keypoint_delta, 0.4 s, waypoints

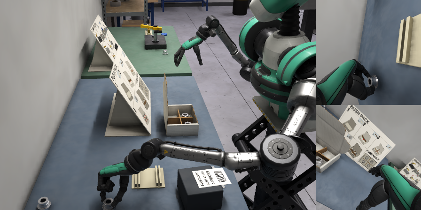R 148 530 1443, 0 100 0, -100 0 -6, 96, tips 15 -12 123, 21 106 124, 4 106 125, -13 107 122, -28 104 102. L -153 688 697, -27 86 -44, 85 0 -52, 14, tips 15 -25 124, 15 -64 125, 7 -44 69, -10 -40 61, -21 -40 54. Base. Camera 717, 0 47 89, 100 1 0

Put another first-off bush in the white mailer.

R500500500 L500487500489500507512500492t502482495i503516495m500500496r500499497l500499497 B500500500
